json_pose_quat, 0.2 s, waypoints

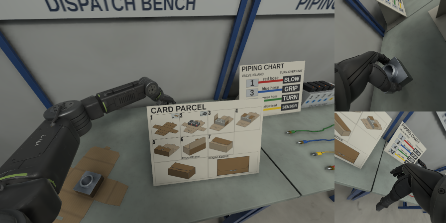R 392 -381 201, 1 0 -100, 99 15 1, 81, tips 13 -10 103, 18 89 104, 3 89 105, -11 90 102, -24 88 86. L 655 173 81, 0 0 -100, -81 59 0, 62, tips 13 -4 105, 20 -79 105, 5 -79 105, -8 -34 48, -18 -34 44. Base. Camera 136 23 535, 73 22 -64, 28 -96 0
{"right": {"position": [0.392, -0.381, 0.201], "rotation": [0.004, 0.651, 0.759, 0.002], "gripper": 0.081, "thumb": [0.013, -0.010, 0.103], "index": [0.018, 0.089, 0.104], "middle": [0.003, 0.089, 0.105], "ring": [-0.011, 0.090, 0.102], "little": [-0.024, 0.088, 0.086]}, "left": {"position": [0.655, 0.173, 0.081], "rotation": [0.000, 0.453, -0.892, 0.000], "gripper": 0.062, "thumb": [0.013, -0.004, 0.105], "index": [0.020, -0.079, 0.105], "middle": [0.005, -0.079, 0.105], "ring": [-0.008, -0.034, 0.048], "little": [-0.018, -0.034, 0.044]}, "base": [0.000, 0.000, 0.000]}

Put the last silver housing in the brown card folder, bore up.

{"right": {"position": [0.385, -0.383, 0.200], "rotation": [-0.003, 0.645, 0.764, 0.000]}, "left": {"position": [0.655, 0.173, 0.085], "gripper": 0.048, "thumb": [0.017, -0.051, 0.091], "index": [0.018, -0.055, 0.104], "middle": [0.005, -0.054, 0.100], "ring": [-0.008, -0.035, 0.048]}}
